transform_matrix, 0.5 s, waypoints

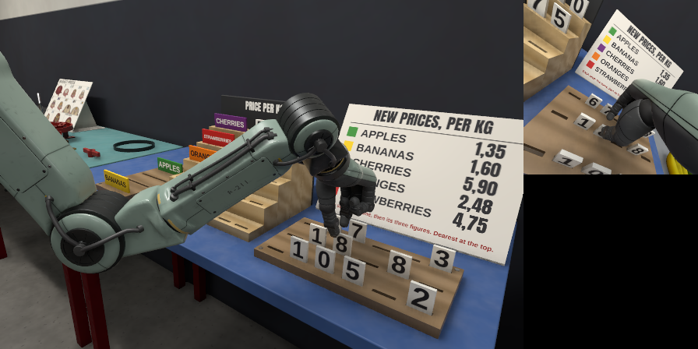R 659 -241 80, 15 4 -99, 97 19 15, 6, tips 19 38 149, 21 74 151, 8 52 89, -14 48 79. Base. Camera 189 -633 369, 56 77 -31, 81 -58 2
matrix: -0.195 0.970 0.146 0.659 0.981 0.192 0.039 -0.241 0.010 0.150 -0.989 0.080; gripper: 0.006; thumb: 0.019 0.038 0.149; index: 0.021 0.074 0.151; middle: 0.008 0.052 0.089; ring: -0.014 0.048 0.079
base: 0.000 0.000 0.000

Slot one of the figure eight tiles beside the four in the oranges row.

matrix: -0.193 0.970 0.150 0.661 0.981 0.190 0.033 -0.256 0.003 0.153 -0.988 0.052; gripper: 0.007; thumb: 0.019 0.037 0.149; index: 0.020 0.075 0.150; ring: -0.014 0.048 0.080
